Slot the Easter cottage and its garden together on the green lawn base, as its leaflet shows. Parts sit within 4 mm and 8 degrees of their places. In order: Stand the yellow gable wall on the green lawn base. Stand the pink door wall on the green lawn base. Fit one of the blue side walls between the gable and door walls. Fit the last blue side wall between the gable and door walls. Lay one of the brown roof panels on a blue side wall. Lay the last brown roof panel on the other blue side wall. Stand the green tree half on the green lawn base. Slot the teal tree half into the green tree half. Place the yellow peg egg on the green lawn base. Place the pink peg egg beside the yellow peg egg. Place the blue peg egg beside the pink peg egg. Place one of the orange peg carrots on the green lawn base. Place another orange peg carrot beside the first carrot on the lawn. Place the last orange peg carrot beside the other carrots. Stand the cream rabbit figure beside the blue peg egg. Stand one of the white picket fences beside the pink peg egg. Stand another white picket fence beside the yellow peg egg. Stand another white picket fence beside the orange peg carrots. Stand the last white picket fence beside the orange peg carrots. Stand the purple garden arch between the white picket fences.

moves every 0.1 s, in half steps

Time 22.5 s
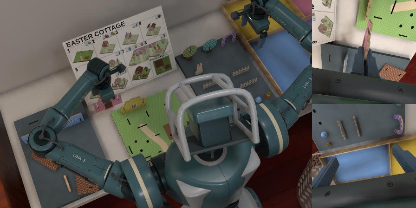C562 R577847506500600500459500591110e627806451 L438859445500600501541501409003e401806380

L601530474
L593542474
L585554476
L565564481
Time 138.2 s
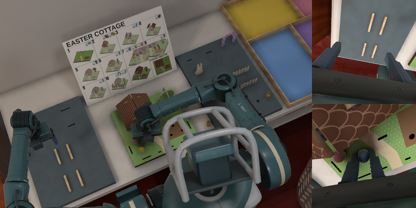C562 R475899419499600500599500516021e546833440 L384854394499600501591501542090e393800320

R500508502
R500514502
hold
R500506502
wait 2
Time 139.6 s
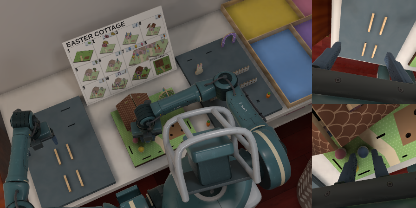C562 R475896419499600500599501516030e547830441 L384854394499600501591501542090e393800320

R533444498
R565454498e553470519
R585466499e573476520
R597476500e586484518
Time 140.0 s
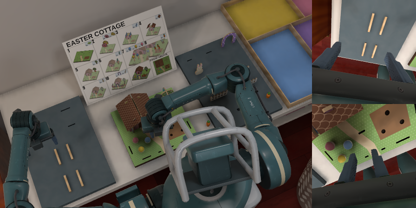C562 R485884419499600500599501516030e558824445 L384854394499600501591500542090e393799320

R602486497e596488514
R604492495
R606500496499500498500
R608510496
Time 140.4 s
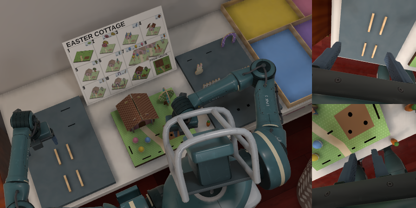C562 R507881418499600500599501516030e580822447 L384854394499600501591500542090e393800320

R598520496
R577528499
R550536498
R525540498
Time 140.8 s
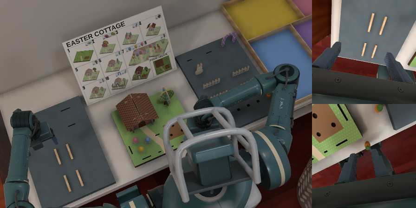C562 R527887417499600500599501516030e598825443 L384854394499600501591500542090e393800319

R509532498
hold
hold
R500500500
hold
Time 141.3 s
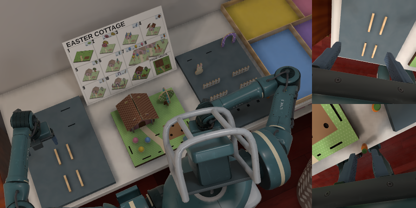C562 R528891417500600500599500516030e599827442 L384854394499600501591501542090e393800320

R500508500 Le500488502
R502520500
R501532502
R501540502
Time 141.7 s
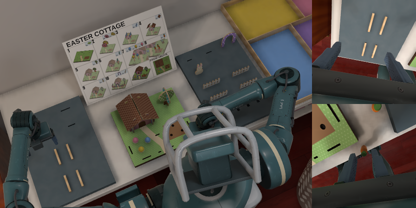C562 R529895417500600500599500516030e599829442 L384854394499600501591501542090e393799320

R501538502
R502530500
R500518498
R500508498
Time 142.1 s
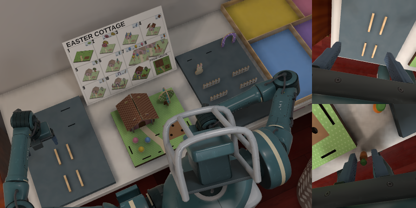C562 R529902417500600500599500516030e599832441 L384854394499600501591501542090e393799320

hold
hold
R500500500500500500469
hold
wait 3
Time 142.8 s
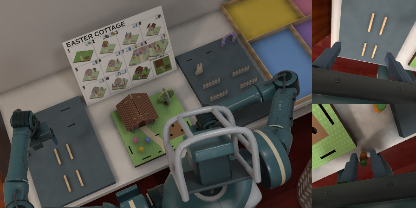C562 R529902417500600500599500516021e599832441 L384854394499600501591501542090e393799320

hold
hold
hold
R500492500
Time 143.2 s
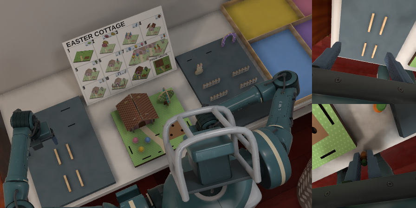C562 R529902417500600500599500516014e599832441 L384854394499600501591501542090e393799320

R500480500
R498468500
R494456500
R480448507
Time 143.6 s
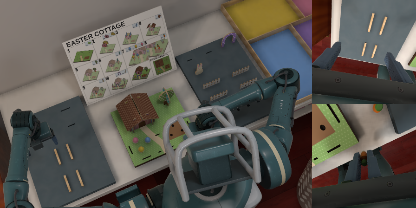C562 R528894418500600500599500516013e598829442 L384854394499600501591501542090e393799320

R459446514
R437454521e441474520
R420466523e423480520
R412482523e414488515
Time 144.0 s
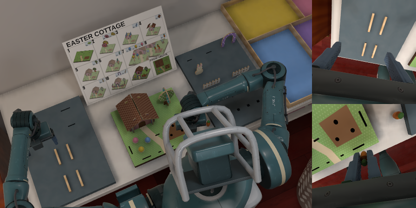C562 R513885422500600500599500516013e586824446 L384854394499600501591501542090e393798320

R414500524e418500508
R427518521
R447534513
R469542509
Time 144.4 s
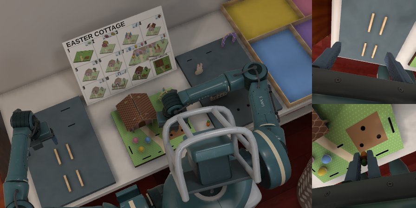C562 R499890426500600499599500516013e571826446 L384854394499600501591501542090e393799320

R487542503
R498530500
hold
hold
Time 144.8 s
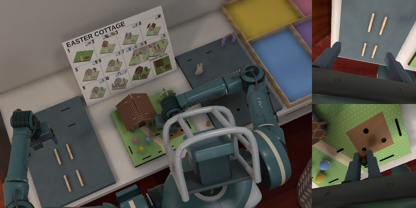C562 R498895426500600500599500516013e569829446 L384854394499600501591501542090e393799320

R500500500
hold
R500506502500500498500
R501516502501500494500
R502520500
R500518500
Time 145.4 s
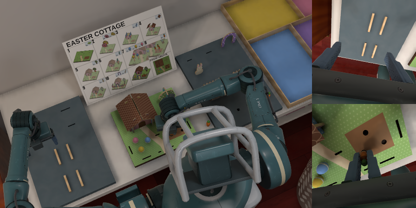C562 R498897426502600500599498516013e568830446 L384854394499600501591501542090e393799320

R500512498
hold
hold
hold
R501506502
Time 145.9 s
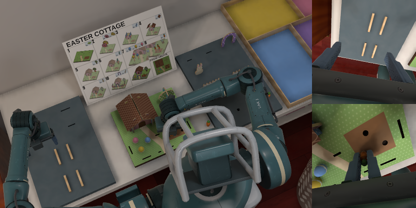C562 R498899426502600500599498516013e568831445 L384854394499600501591501542090e393799320

R501512502
R501510502
hold
hold
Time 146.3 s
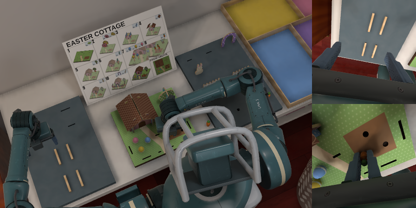C562 R498900426502600500599498516013e568832445 L384854394499600501591501542090e393799319

R502504500500500498515
R502504500502500499510
hold
hold
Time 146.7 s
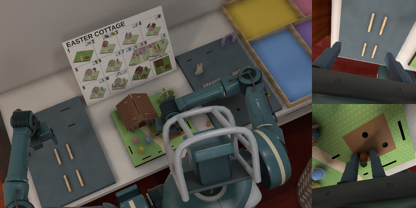C562 R498901427503600501599497516023e568832445 L384854394499600501591501542090e393799320

R498488500
R499468498
R502450499500496500506
R508438502500492500500
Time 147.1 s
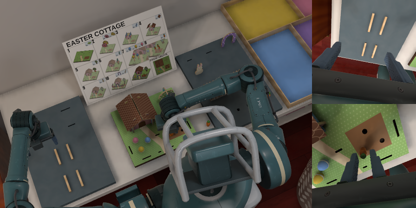C562 R499893426503600501598497518029e568829446 L384854394499600501591501542090e393799320

R517440504498480500500
R533454508498460500500
R542468513500446502500
R546476514500442502500
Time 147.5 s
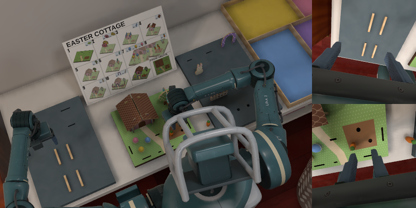C562 R505884428501600502590498543029e576823447 L384854394499600501591501542090e393799320

R546482514498442500500
R546488516498442500500
R546494516500442500500
R546498514500442500500e552488490
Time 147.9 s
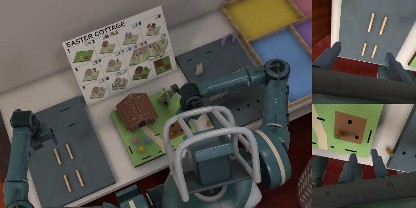C562 R515881431500600501563499578029e588821446 L384854394499600501591501542090e393799320

R546500514498442500500e552488488
R546502514498442500500
R550506515498444500500
R550510515500442500500
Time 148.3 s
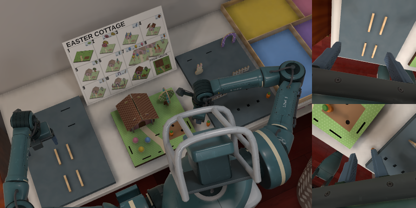C562 R525881434500600500524500597029e600819442 L384854394499600501591501542090e393799320

R548516514500444500500
R546526514499446498500
R536536511499460498500
R519542507500482500500
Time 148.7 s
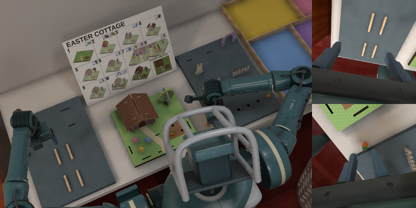C562 R535888437501600500484500599029e609821438 L384854394499600501591501542090e393799319

R507532504
R502514500
hold
hold
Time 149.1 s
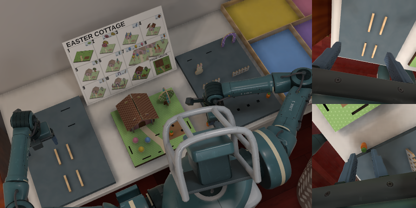C562 R536891437500600500484500599029e610823437 L384854394499600501591501542090e393799320

R498506501500488500500
R495510503500474500500
R496512501500468500500
R498514500500470500500e495498503
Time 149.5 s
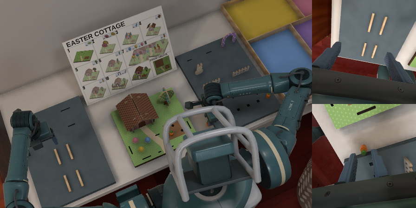C562 R535893438500600500466500594029e609823438 L384854394499600501591501542090e393799320

R498528500500480500500
R500538500500490500500
R500536498
R497526497
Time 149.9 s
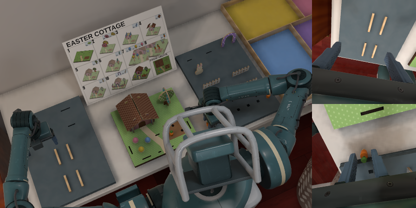C562 R535900437501600500459500591029e608825438 L384854394499600501591501542090e393799320

R498514500500500500500
hold
R500500500
R500500500500500500470
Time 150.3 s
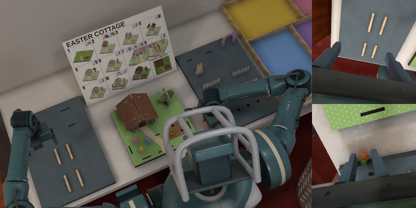C562 R535902437501600500459500591029e607826438 L384854394499600501591501542090e393799320

hold
hold
hold
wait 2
R500498500
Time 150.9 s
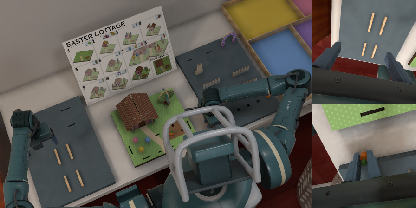C562 R535902437501600500459500591014e607826438 L384854394499600501591501542090e393799320

R498488500
R498474500
R496458501
R487446503500498500500
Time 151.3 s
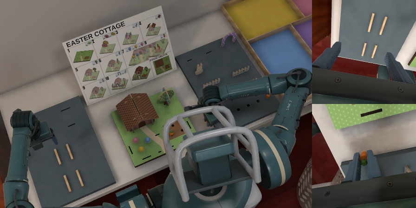C562 R534896437500600500459500591014e608824439 L384854394499600501591501542090e393799320

R461444500500492500500
R435446498500486500500
R416460497500482500500e418484531
R406480497500478500500e406490528
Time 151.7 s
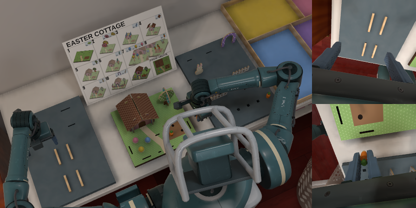C562 R524886437500600500452500588014e596820444 L384854394499600501591501542090e393799320

R403496498500478500500e404500521
R407510501500480500500e408504514
R427528502500486502500
R454540501500490502500
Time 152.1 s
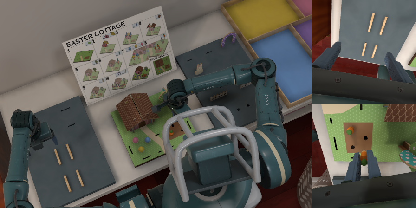C562 R502887437501600500438501579014e576821447 L383854394499600501591501542090e393799319

R479544501
R494540500
R500524502
hold
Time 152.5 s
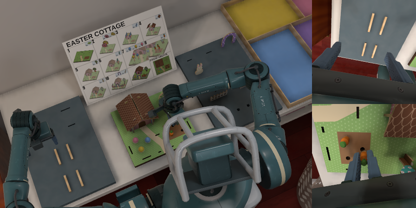C562 R499895437500600499437501577014e573825447 L384854394499600501591501542090e393799320

R500500500
hold
R500500498
R500502494501500502500
R501504490
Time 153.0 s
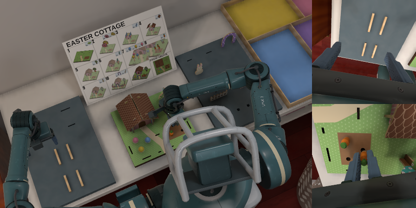C562 R499895436499600500436499577014e573826447 L384854394499600501591501542090e393799320

R500504492
hold
R500500500
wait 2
R500506500
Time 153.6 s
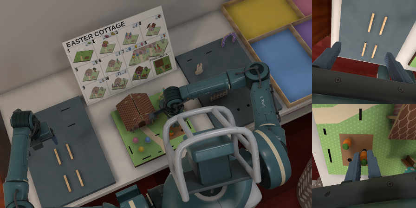C562 R499896436499600500437499577014e573826446 L384854394499600501591501542090e393799320

R500514502
R500516502
R500512500
R500506500
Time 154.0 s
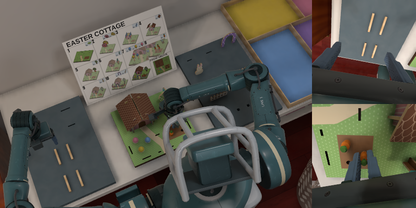C562 R499898436499600500437499577014e573827446 L384854394499600501591501542090e393799320

hold
hold
hold
R500508500
R500514500
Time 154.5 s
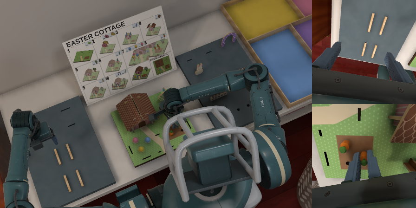C562 R499900436499600500437499577014e573828446 L384854394499600501591501542090e393799320

hold
hold
hold
R500506500500500500514
R500506500500500502510
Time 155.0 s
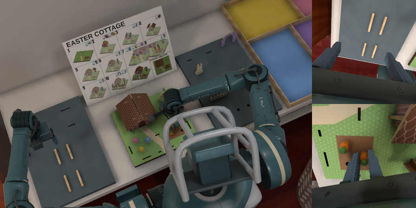C562 R499900436499600500437499577022e572828446 L384854394499600501591501542090e393799320

hold
hold
R500488500
R500468500
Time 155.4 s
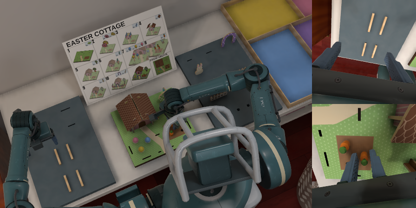C562 R499900436499600500437499577024e573828446 L384854394499600501591501542090e393799319

R506450501500500500506
R517442506
R538446514
R567456521500500498500
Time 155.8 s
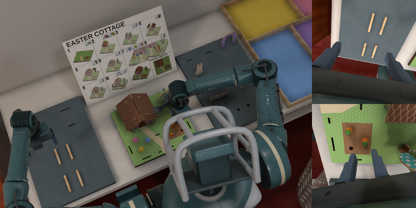C562 R505887438498600500437499577030e578822447 L383854394499600501591500542090e393799320

R586468526
R596478530
R597484531
R599484533e595482466
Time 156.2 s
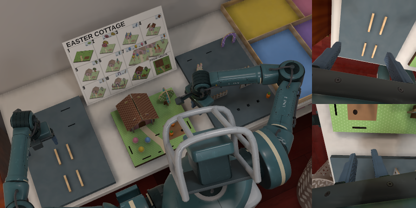C562 R523882444499600500437499577030e599819442 L384854394499600501591500542090e393799320

R598486535
R599492531
R600496529
R600498527
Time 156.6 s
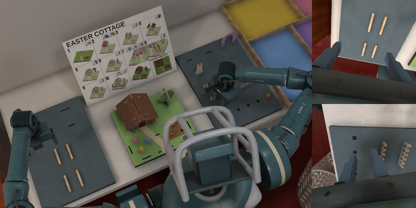C562 R548880452499600500437499577030e619817432 L384854394499600501591500542090e393799319

R602498528499500498500
R601498532
R600500536
R600504536
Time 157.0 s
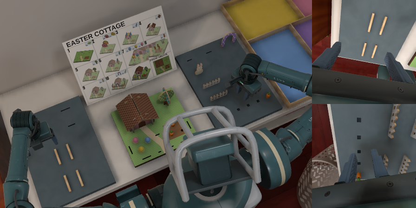C562 R571880459499600500436500577030e633817419 L384854394499600501591500542090e393799319

R600508536
R601510534500500498500
R592514529
R577520523
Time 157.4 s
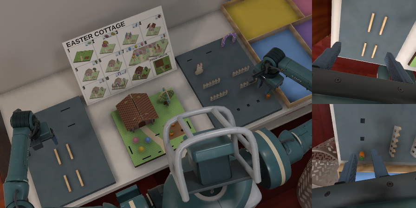C562 R592883466500600500436500577030e640817409 L384854394499600501591501542090e393799319

R552528515
R529534507
R512528503
R504514501
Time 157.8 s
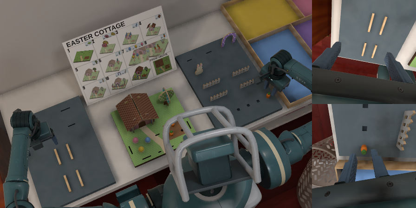C562 R597889467500600500436500577030e641818407 L384854394499600501591501542090e393799319

hold
hold
R502514500
R505530503
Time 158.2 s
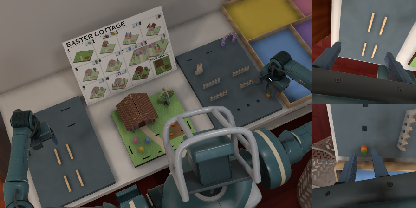C562 R598890467500600500436500577030e641818408 L384854394499600501591501542090e393799320

R505540503
R501540502
R500534500
R500524500
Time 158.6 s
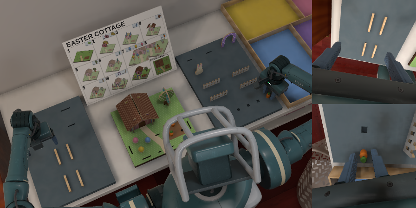C562 R598899468500600500436500577030e640819409 L384854394499600501591501542090e393799320

R500514500
hold
hold
R500500500500500500470
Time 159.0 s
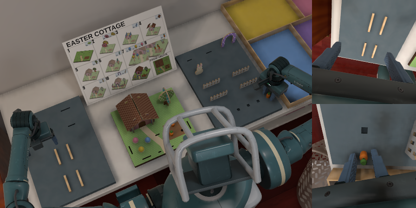C562 R598900468500600500436500577030e639819410 L384854394499600501591501542090e393799320

hold
hold
hold
hold
hold
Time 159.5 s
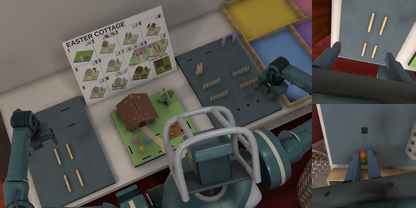C562 R598900468500600500436500577014e639819410 L384854394499600501591501542090e393799320

R500496500
R500486500
R499474498
R493462496
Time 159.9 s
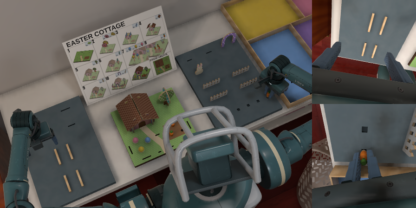C562 R598897468500600500436500577014e640819409 L384854394499600501591501542090e393799320

R481454493
R461458484
R438466474
R418478467e487496526
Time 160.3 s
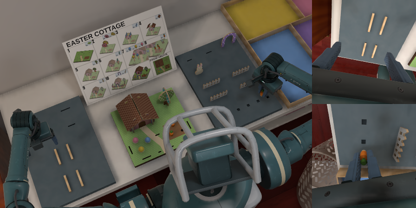C562 R588888463500600500437500577014e640818409 L384854394499600501591501542090e393799320

R406484464e479496536
R405486462e473498543
R407488460e465498547
R405490460
